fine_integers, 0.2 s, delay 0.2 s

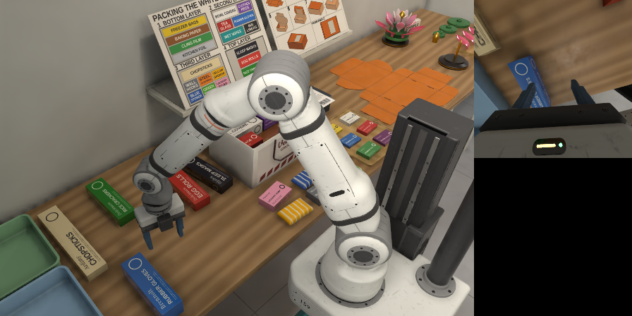R 319 -392 133, -1 1 -100, -96 26 1, 72. Base. Camera 657 221 986, -53 -54 -65, -72 70 0
31872,-39165,13341,19023,-24953,-190,7219,0,0,0

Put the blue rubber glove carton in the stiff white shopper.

39140,-36659,10772,21608,-22815,-97,7219,0,-3,0
